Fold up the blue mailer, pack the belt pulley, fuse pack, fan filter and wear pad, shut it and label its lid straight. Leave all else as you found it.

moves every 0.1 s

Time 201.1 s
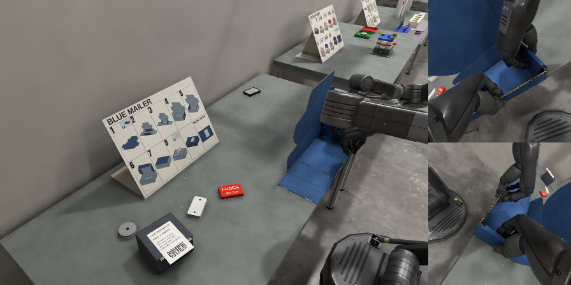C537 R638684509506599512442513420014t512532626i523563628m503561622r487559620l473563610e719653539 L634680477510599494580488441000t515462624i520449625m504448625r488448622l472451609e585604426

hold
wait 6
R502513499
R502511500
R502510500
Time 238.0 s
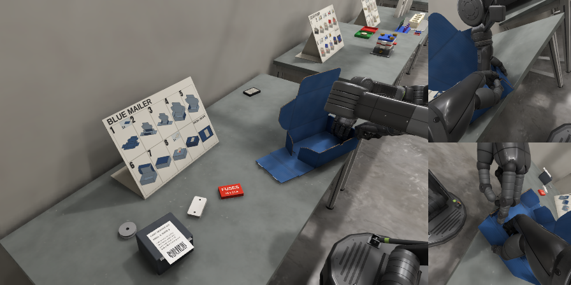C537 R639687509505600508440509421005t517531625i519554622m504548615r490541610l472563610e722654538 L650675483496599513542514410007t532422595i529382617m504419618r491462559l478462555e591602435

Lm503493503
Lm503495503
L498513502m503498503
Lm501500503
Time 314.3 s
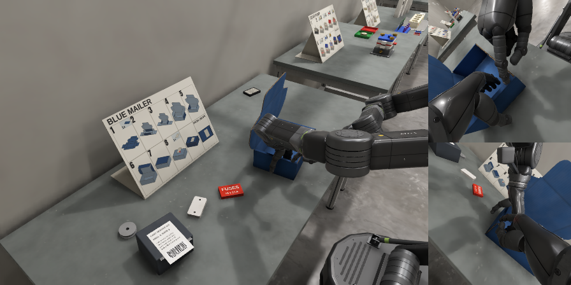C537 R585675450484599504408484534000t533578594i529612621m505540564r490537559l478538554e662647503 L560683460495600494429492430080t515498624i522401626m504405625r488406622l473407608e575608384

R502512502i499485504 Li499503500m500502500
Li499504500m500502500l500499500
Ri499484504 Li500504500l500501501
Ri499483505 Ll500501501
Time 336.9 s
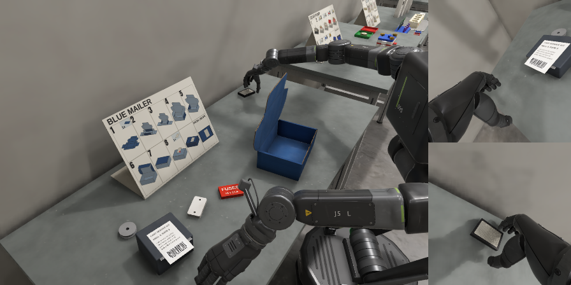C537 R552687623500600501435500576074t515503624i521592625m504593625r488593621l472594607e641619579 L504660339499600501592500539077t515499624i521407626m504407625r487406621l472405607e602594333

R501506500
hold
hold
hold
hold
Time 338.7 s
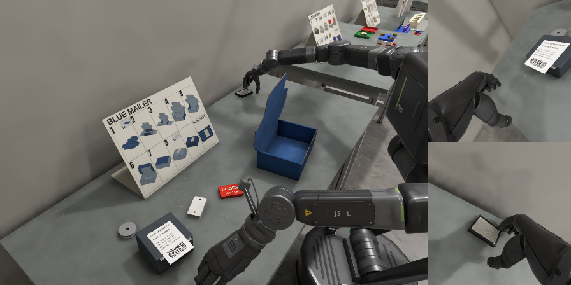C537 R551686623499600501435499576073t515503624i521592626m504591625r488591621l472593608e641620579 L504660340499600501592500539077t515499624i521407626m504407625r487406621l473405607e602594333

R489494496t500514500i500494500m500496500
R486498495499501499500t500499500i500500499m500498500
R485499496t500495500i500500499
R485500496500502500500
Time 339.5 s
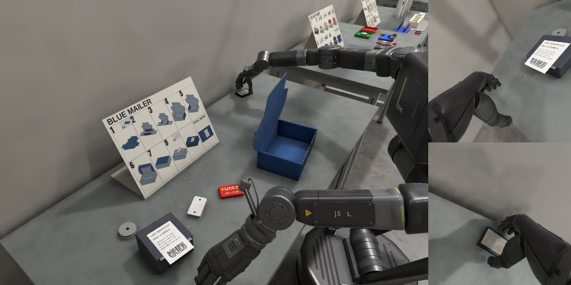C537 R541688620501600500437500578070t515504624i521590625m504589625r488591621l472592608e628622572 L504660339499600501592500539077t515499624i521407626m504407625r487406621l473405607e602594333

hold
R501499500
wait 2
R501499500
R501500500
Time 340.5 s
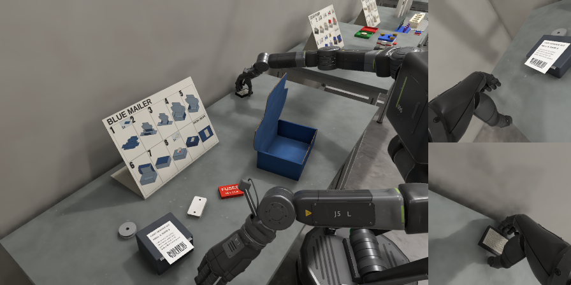C537 R541690621500600500437500578070t515504624i521590625m504589625r488591621l472592608e628623571 L504660339499600501592500539077t515499624i521407626m504407625r487406621l473405607e602594333

R500501499
R501501499
R501502500
R501502500
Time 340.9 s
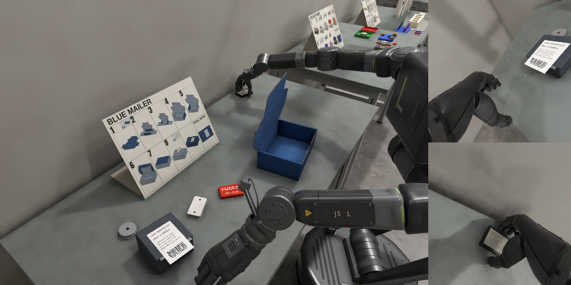C537 R541691621500600500437500578070t515504624i521590625m504589625r488591621l472592608e627623570 L504660339499600501592500539077t515499624i521407626m504407625r487406621l473405607e602594333

R501502500
R501499500m500501501
Rm500502501
hold
hold
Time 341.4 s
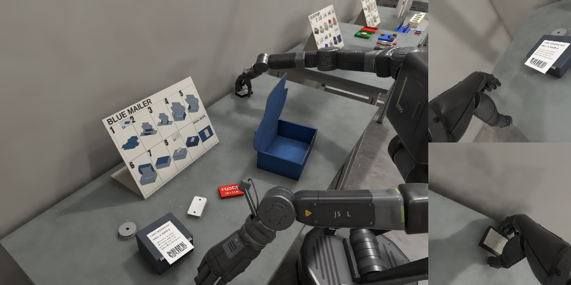C537 R541690621500600501437500578070t515504624i521590625m504589625r488591621l472592608e627623570 L504660339499600501592500539077t515499624i521407626m504407625r487406621l473405607e602594333

hold
Rm499502500
Rt500503500i500496500m500498500r500497500l500498501
Rt500508500i500490500m500492500r500491500l500492501
R501499499t500512500i500486500m500488500r500487500l500488501
Rt500512500i500487500m500488500r500488500l500488500
Rt500511500i500489500m500488500r500488500l500490500
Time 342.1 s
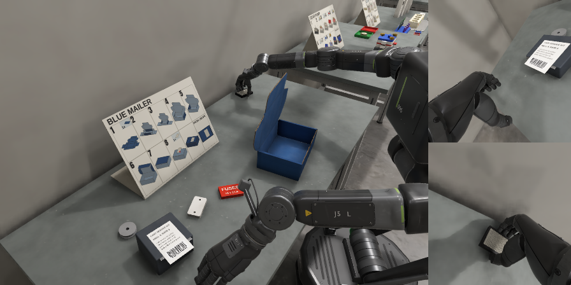C537 R541690620500600500437500578051t515513625i521578625m504579625r488579621l473580609e627623570 L504660339499600501592500539077t515499624i521407626m504407625r487406621l473405607e602594333

Rt500502500i500499500m500501500r500496500l500497500
Rt501511499i500497500m500502500r500499500
R501499500t501521497i500494499m500501499r500499500
Rt501522496i500491498m500498499
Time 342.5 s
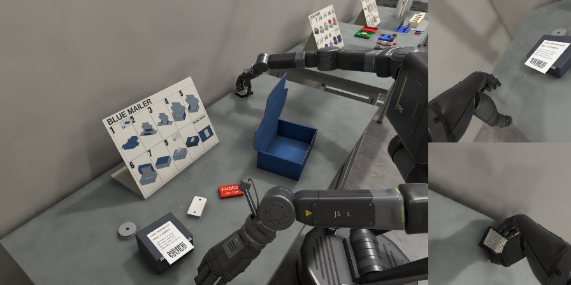C537 R541690620500600500437500578050t516513625i521578625m504579625r488577622l472577609e627623570 L504660339499600501592500539077t515499624i521407626m504407625r487406621l473405607e602594333

R501499500t500522496i500487498m500493499l500498500
Rl500497500
Ri499486498r500497499
hold
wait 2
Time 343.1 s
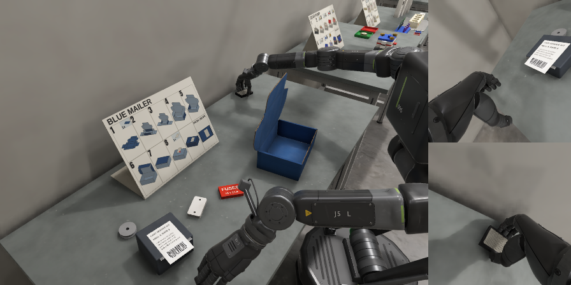C537 R541690620500600500437500578049t516515624i520578625m504578625r487578621l472574609e627623570 L504660339499600501592500539077t515499624i521407626m504407625r487406621l473405607e602594333

hold
R502492499
R503484498
R506474496500499501500
R509469494500497501500
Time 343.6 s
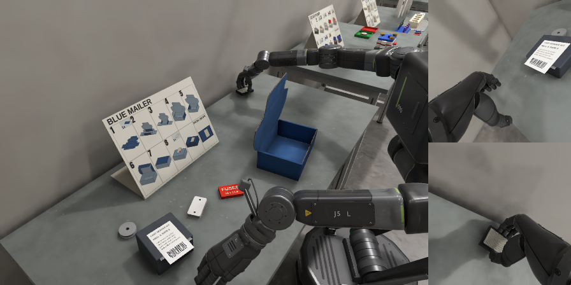C537 R542685620500600500437500577049t516515624i520578625m504578625r487578621l472574609e630621573 L503660339499600501592500539077t515499624i521407626m504407625r487406621l473405607e602594333

R513468491500495500500t499521496i500486498
R516471487500493500500
R520474483500492500500
R523475480499492500500
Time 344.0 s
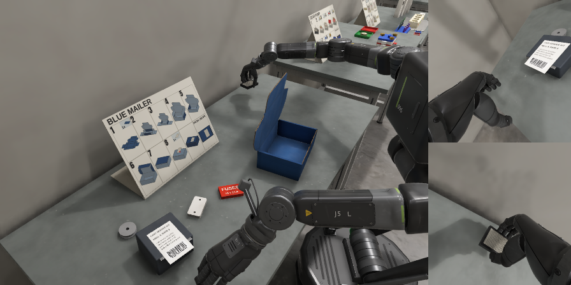C537 R547674615500600501430499572049t515514624i521578625m504578625r487578621l472574609e642616580 L504660339499600501592500539077t515499624i521407626m504407625r487406621l473405607e602594333

R523478479499491500500
R523481479499491500500
R522485478500490500500
R522486477500488500500
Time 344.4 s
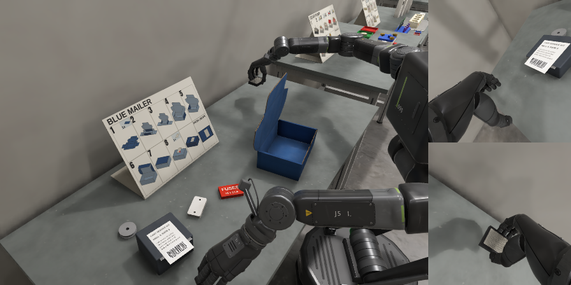C537 R556666607499600501422499562049t515514624i521578625m504578625r487578621l472574609e655612584 L504660339499600501592500539077t515499624i521407626m504407625r487406621l473405607e602594333

R522487476499487500500
R522487476499487500500
R521488475499488500500
R521489473499488500500
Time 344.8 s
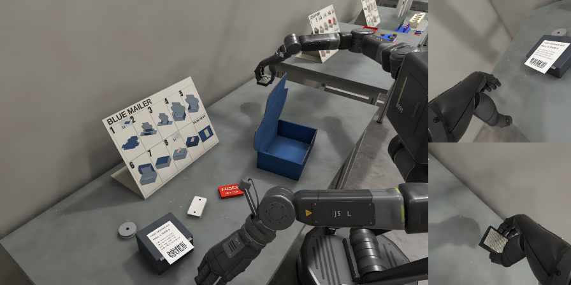C537 R564662597499600501412499548049t515514624i521578625m504578625r487578621l472574609e666608586 L504660339499600501592500539077t515499624i521407626m504407625r487406621l473405607e602594333

R522490472500488499500
R523491471500488499500
R522493470499488500500
R521495470499488500500
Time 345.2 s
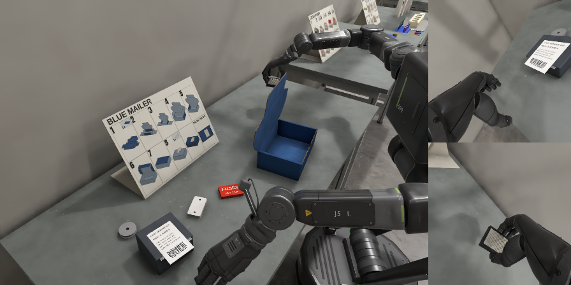C537 R573658585499600501405499533048t515514624i521578625m504578625r487578621l472574609e675604586 L504660339499600501592500539077t515499624i521407626m504407625r487406621l473405607e602594333

R517497474500490500500
R513498480500493500500
R508499489499496500500
hold
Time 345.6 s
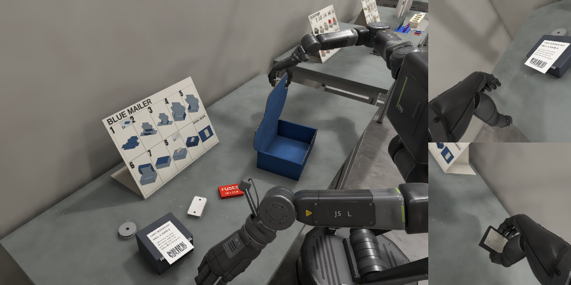C537 R578658577499600500403499522048t515514624i521578625m504578625r487578621l472574609e680602586 L504660339499600501592500539077t515499624i521407626m504407625r487406621l473405607e602594333

hold
hold
hold
R500499500 B500501499
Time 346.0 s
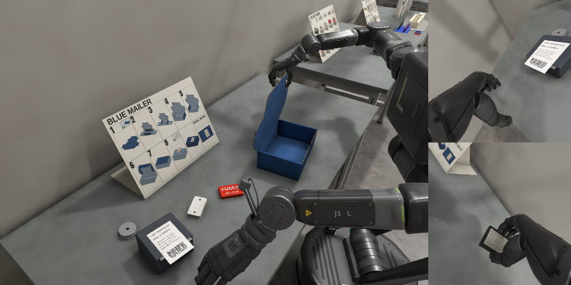C537 R578658577499600500402499522048t515514624i521578625m504578625r487578621l472574609e680602586 L504660339499600501592500539077t515499624i521407626m504407625r487406621l473405607e602594333

B501506492
B504515480
B507526464
B509536451
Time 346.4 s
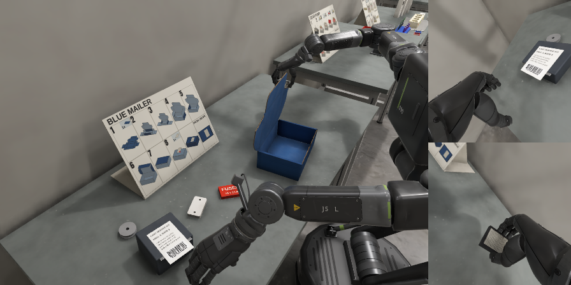C537 R584658577499600499404499527048t515514624i521578625m504578625r487578621l472574609e685602580 L496659344499600501594501534077t515499624i521407626m504407625r487406621l472405607e594594332

B512545439
B514551430
B516555425
B516556423
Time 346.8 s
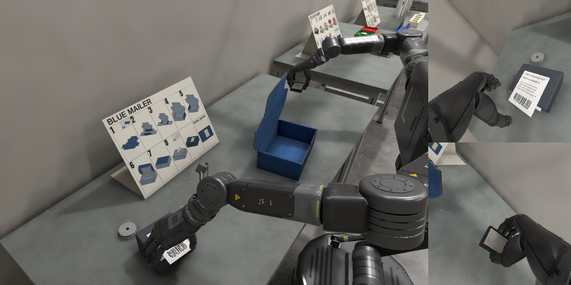C537 R601658571499600500411499545048t515514624i521578625m504578625r487578621l472574609e701602556 L471660359499600501599500515077t515499624i521407626m504407625r487406621l473405607e564594330

B516554425
B514551429
B512545438
B510537449
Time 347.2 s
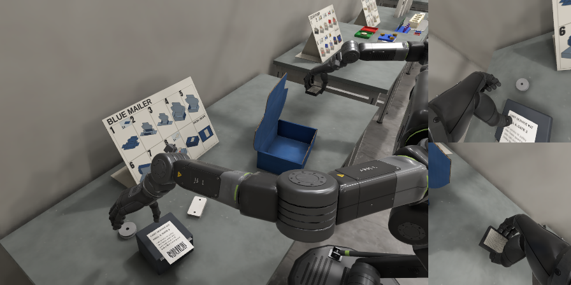C537 R617658563499600500422499562048t515514624i521578625m504578625r487578621l472574609e713602527 L447661382500600501600500495077t515499624i521407626m504407625r487406621l473405607e533594334

B507528462
B504517477
hold
R503500501500500500500
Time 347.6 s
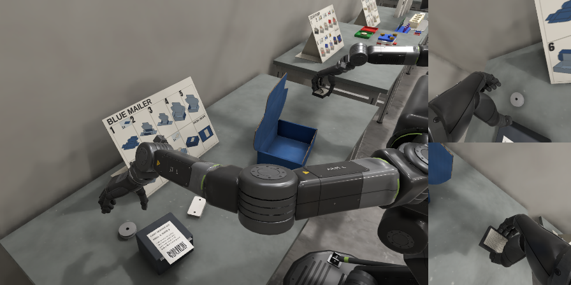C537 R623658559499600501427499568048t515514624i521578625m504578625r487578621l472574609e716602516 L439661392500600501599500487077t515499624i521407626m504407625r487406621l473405607e521594337

hold
hold
hold
hold
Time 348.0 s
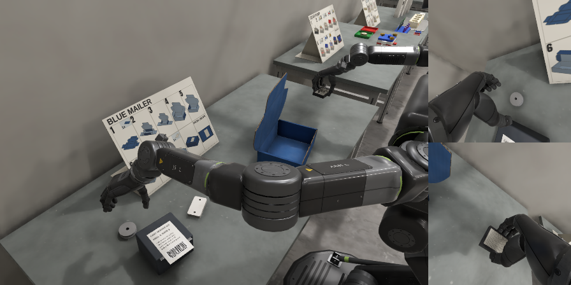C537 R624658560499600500427499568048t515514624i521578625m504578625r487578621l472574609e716602516 L440660392500600501599500487077t515499624i521407626m504407625r487406621l473405607e522594337

hold
R501499500
hold
hold
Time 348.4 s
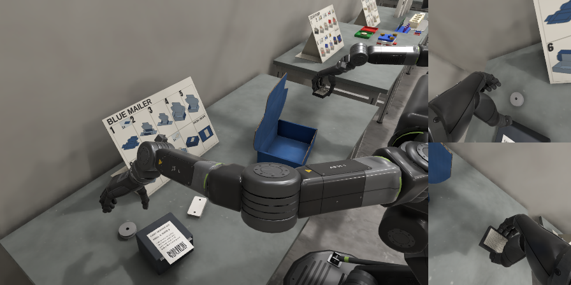C537 R624658559499600500427499568048t515514624i521578625m504578625r487578621l472574609e716602516 L440660392500600501599500487077t515499624i521407626m504407625r487406621l473405607e522594337

L498503501
L495509504
L492516506
L491520507
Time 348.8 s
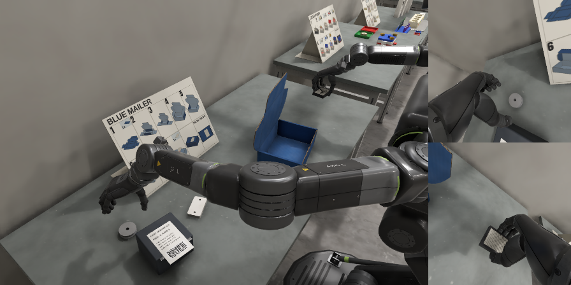C537 R624658559499600501427499568048t515514624i521578625m504578625r487578621l472574609e716602516 L438664393500600501599500487077t515499624i521407626m504407625r487406621l473405607e521596340

L492522506500500500500
L493523504
L495523502
L497524501500500500500
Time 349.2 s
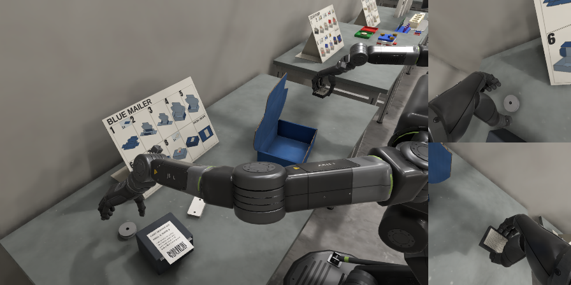C537 R624658560499600500427499568048t515514624i521578625m504578625r487578621l472574609e716602516 L435673395500600501599500487077t515499624i521407626m504407625r487406621l473405607e519601346

L499524500
L500524500
L500519499e499508508
L500515499e499505506
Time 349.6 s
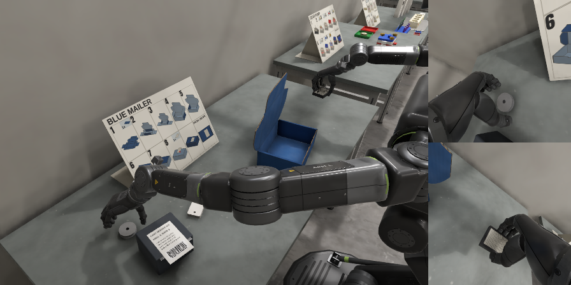C537 R624658559499600500427499568048t515514624i521578625m504578625r487578621l472574609e716602516 L435683395501600501599499487077t515499624i521407626m504407625r487406621l473405607e518606349

L500507499
hold
hold
hold
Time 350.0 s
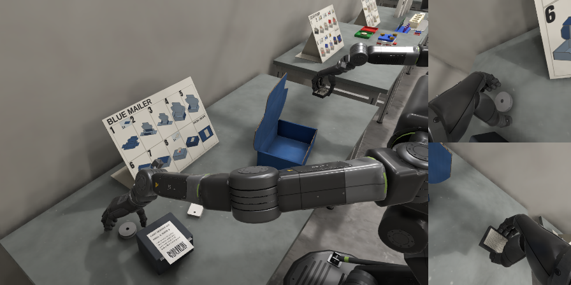C537 R624658559499600501427499568048t515514624i521578625m504578625r487578621l472574609e716602516 L434685395500600501599500487077t515499624i521407626m504407625r487406621l472405607e518606350

hold
L500500499
L500502499
L500503499
L500504499
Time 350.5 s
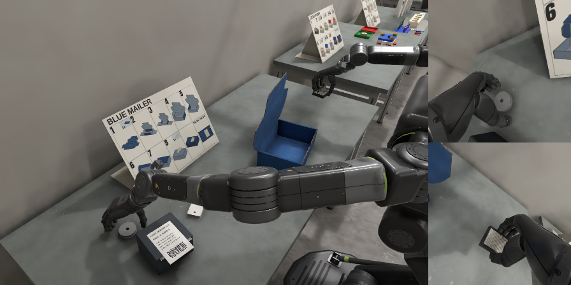C537 R624658560499600500427499568048t515514624i521578625m504578625r487578621l472574609e716602516 L434686395500600501599500487077t515499624i521407626m504407625r487406621l473405607e518607350

L500504499
L501504500
L501503500
L500503499
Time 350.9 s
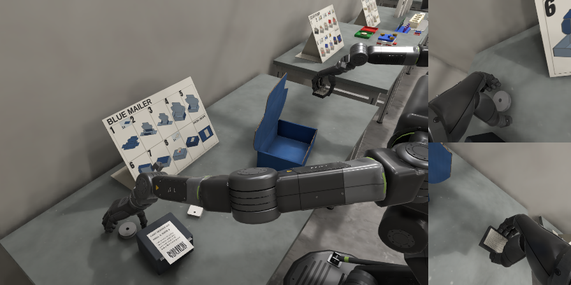C537 R624658559499600500427499568048t515514624i521578625m504578625r487578621l472574609e716602516 L434688395500600501599500487077t515499624i521407626m504407625r487406621l473405607e518608351

L500503499
L500503499
L500503499
L500503499
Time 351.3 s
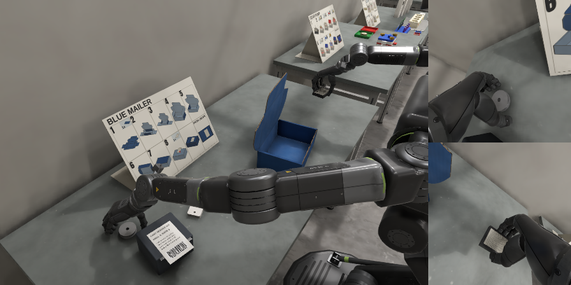C537 R624658559499600500427499568048t515514624i521578625m504578625r487578621l472574609e716602516 L434689395500600501599500487077t515499624i521407626m504407625r487406621l472405607e518609352

L500504500
L500504500
L500504499
L501499499
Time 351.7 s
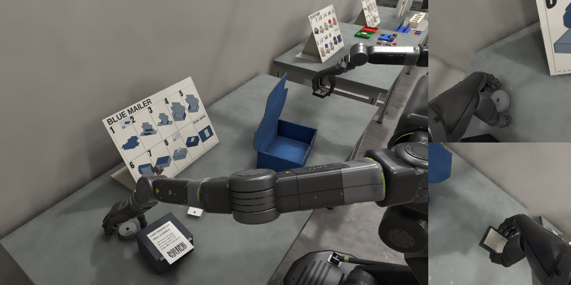C537 R624658559499600500427499568048t515514624i521578625m504578625r487578621l472574609e716602516 L434690395500600501599500487077t515499624i521407626m504408625r487406621l473405607e518610352

hold
Lm500499500
hold
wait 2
Lt500493500i500504499m500506500r500506500l500503501
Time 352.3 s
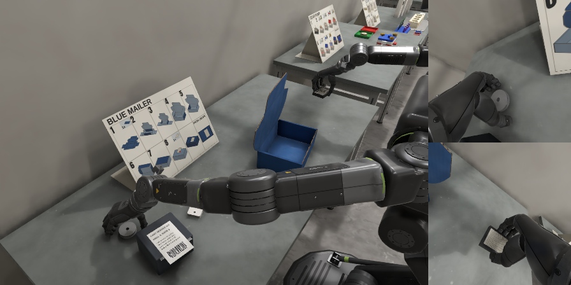C537 R624658559499600500427499568048t515514624i521578625m504578625r487578621l472574609e716602516 L434690395500600501599500487077t515499624i521407626m504407625r487406621l472405607e518610352

L501498500t500488500i500510499m500512500r500512500l500508502
Lt500487500i500511500m500512500r500512500l500509502
Lt500488500i500513500m500512500r500512500l500512501
L500499499t500489500i500513500m500512500r500512500l500513500
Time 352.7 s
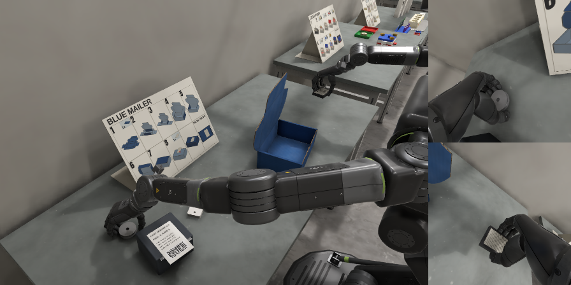C537 R624658559499600500427499568048t515514624i521578625m504578625r487578621l472574609e716602516 L434690395500600501599500487052t515486624i521419625m504420625r487419621l473415609e518610352

Lt500490500i500511500m500510500r500510500l500512500
Lt501500500i500500501m500499500r500504500l500505500
Lt501493499i500500499m500500499
Lt501485497i500504499m500502499
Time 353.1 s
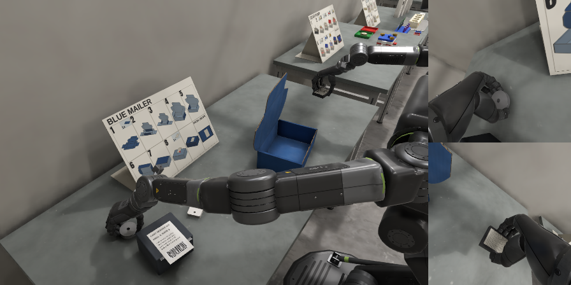C537 R624658559499600500427499568048t515514624i521578625m504578625r487578621l472574609e716602516 L434690395500600501599500487042t515482624i521426626m504423625r487427622l473426609e518610352

Lt500483496i500507498m500505498
Rt499521497r501497499 Lt500483496i500510498m500509498r500504499l500501500
Li499510498m500511498l500505500
hold
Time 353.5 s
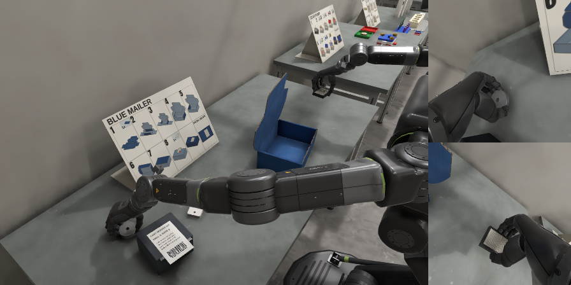C537 R623658559499600500427499568049t514514624i521577625m504578625r488578621l472574609e716602516 L434690395500600501599500487036t516477624i521429625m503424625r487427621l473427609e518610352

Lt499488497i499507499m501509498
Lt499490499i500504500m501507499
hold
Rt502522496i500488498m500495499r501498500 Lt499489498
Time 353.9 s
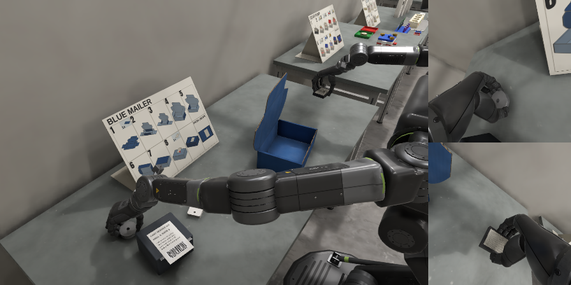C537 R624658559499600500427499568049t513514624i521577625m504578625r488578621l472574609e716602516 L434690395500600501599500487037t516480624i521430625m504426625r487428621l473430609e518610352

Lt499488497m501506498
hold
hold
hold
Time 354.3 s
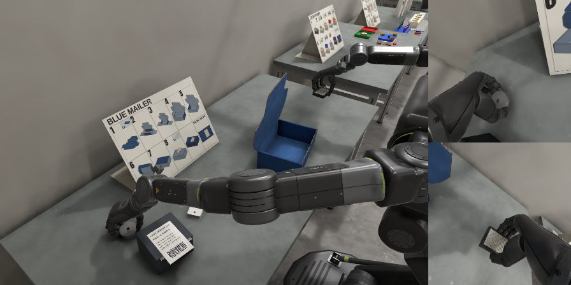C537 R624658559499600500427499568048t514514624i521577625m504578625r489578621l472574609e716602516 L434690395500600501599500487037t515479624i521430625m504426625r487428621l473430609e518610352

L501489500
L503479501500501500500
L505468504501502500500
Rt503521497r500497500 L510465506501503500500t498488498r501502500
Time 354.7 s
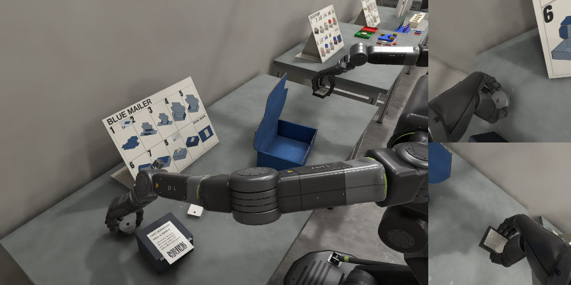C537 R623658560499600500427499568048t514514624i521577625m504578625r489578621l472574609e716602516 L435684396500600501599500486037t515479624i521430625m504426625r487428621l473430609e518606349

L516464509500504500500t498487498
L522469512500505500500t498485497i499505498e504479484
L529473515500505500500t500483496i499506498m500507498r500504499
L535476516500505499500t500482496m500508498
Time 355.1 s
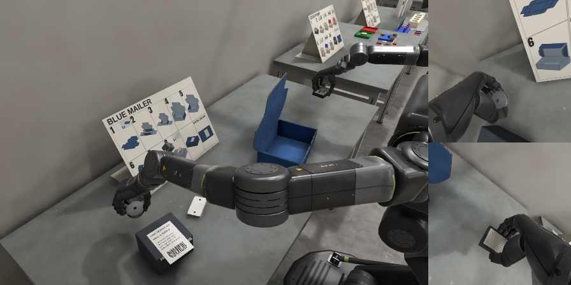C537 R624658560499600501427499568049t515514625i521577625m504578625r489578621l472574609e716602516 L443671401500600501598501480036t514479624i521430624m504425625r488428622l473430609e520598342

L541479517500506499500i500506499
L543481518500506499500
L544485517500506500500
L543489516500506500500e504492489
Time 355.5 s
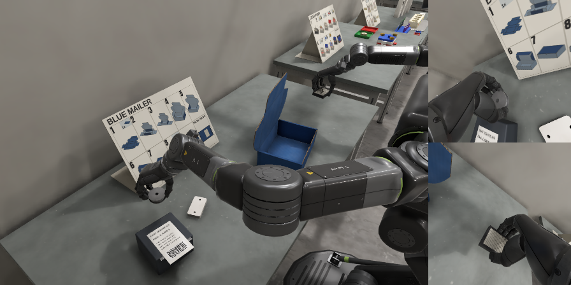C537 R624658559499600500427499568049t515514625i521577625m504578625r489578621l472574609e716602516 L460664408500600501596500472036t514479624i521431625m504425625r487428621l473430609e522594335

L542494513500506499500e504493490
L542496511500506499500
L542497509500506499500
L543496509500506499500
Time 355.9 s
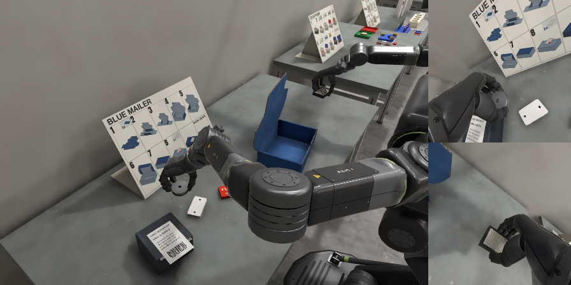C537 R624658559499600500427499568049t515514625i521577625m504578625r489578621l472574609e716602516 L476662412500600501594500465036t514479624i521431625m504426625r487428621l473430609e524592331

L544497507500506499500
L545497507500506500500
L545497506500506500500e503497496
L546497507500506499500
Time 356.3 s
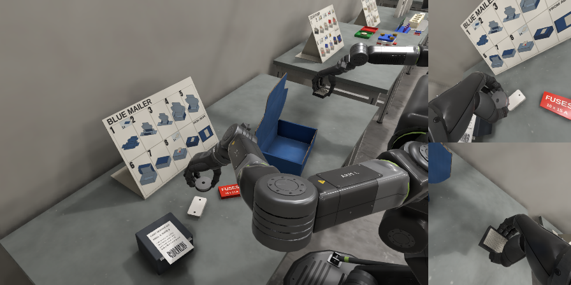C537 R624658559499600500427499568049t515514625i521577625m504578625r489578621l472574609e716602516 L495661415500600501590501457036t514479624i521431625m504426625r487428621l473430609e525592328

L545498507500506499500
L544499509500506499500
L543499511500506499500
L542498513500506500500e494494515
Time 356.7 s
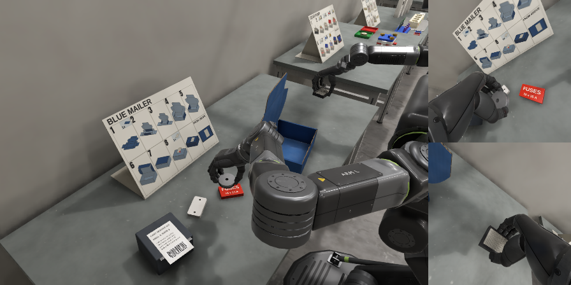C537 R624658559499600500427499568049t515514625i521577625m504578625r489578621l472574609e716602516 L512660419501600501587500450036t514479624i521431625m504426625r487428621l473430609e525592329

L540498515500506500500e493492521
L537499517500506500500
L535500520500505499500
Rt500521496r499498500 L533499523500504499500
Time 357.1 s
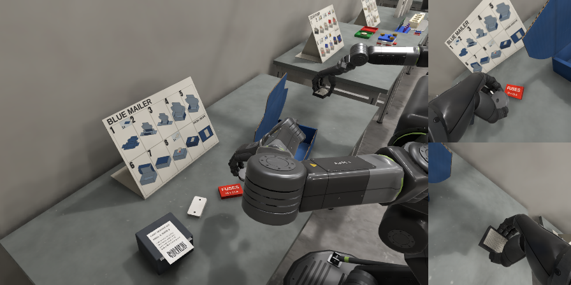C537 R624658559499600500427499568049t515514625i521577625m504578625r489578621l472574609e716602516 L528660425500600501582500443036t514479624i521431625m504426625r487428621l473430609e522590339

L534500526500504499500e491493544
L535500527500504500500e493493549
L534500528500504500500t501482496e496494552
L533501529500504500500e498498552
